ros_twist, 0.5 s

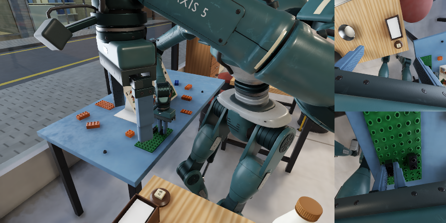R 237 -224 34, 0 0 -100, 50 -87 0, 14. L 512 169 410, 0 0 -100, 0 -100 0, 110. Base. Camera 598 439 575, -44 -75 -50, -87 50 0

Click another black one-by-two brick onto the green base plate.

right_twist: {linear: {x: 0.002, y: 0.001, z: -0.004}, angular: {x: 0.00, y: 0.00, z: -0.02}}
right_gripper: {position: 0.000}
left_twist: {linear: {x: 0.000, y: 0.000, z: 0.000}, angular: {x: 0.00, y: 0.00, z: 0.00}}
left_gripper: {position: 0.110}
cmd_vel: {linear: {x: 0.000, y: 0.000}, angular: {z: 0.000}}
